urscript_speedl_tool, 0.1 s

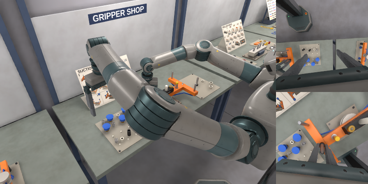R 46 762 943, 0 100 0, 100 0 -7, 24. L -140 512 605, 0 100 0, -73 0 -69, 128. Base. Camera 887, -1 59 81, 100 2 0

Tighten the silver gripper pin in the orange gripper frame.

speedl(in_tool([-0.002, 0.004, -0.002, 0.01, -0.01, -2.11]), a=5) # right
rq_move(207) # right
speedl(in_tool([0.000, 0.000, 0.000, 0.00, 0.00, 0.00]), a=5) # left
rq_move(0) # left
set_base([0.000, 0.000, 0.00])
